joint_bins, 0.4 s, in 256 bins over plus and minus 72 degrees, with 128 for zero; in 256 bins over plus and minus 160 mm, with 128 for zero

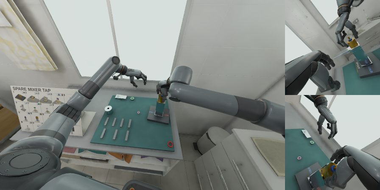R joints 74 50 -70 116 54 -68 61, 570 17 210, 0 0 -100, 90 43 0, 54, tips 15 11 123, 27 82 124, 6 82 125, -13 42 61. L joints 41 45 -16 86 95 -71 -44, 660 178 204, 13 -32 -94, -35 87 -35, 47, tips 17 -15 124, 26 -78 125, 6 -78 125, -13 -41 66. Torso joints 645. Base. Head 15 43. Camera 131 21 606, 71 19 -68, 26 -97 0

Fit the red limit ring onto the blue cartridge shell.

136 135 139 131 150 126 110 141 128 129 128 128 128 128 128 128 128 128 127 131 128 128 128 128 128 128 128 125 128 128 128 128 128 128 128 128 128 128 128 128 127 128 128 128 128 128
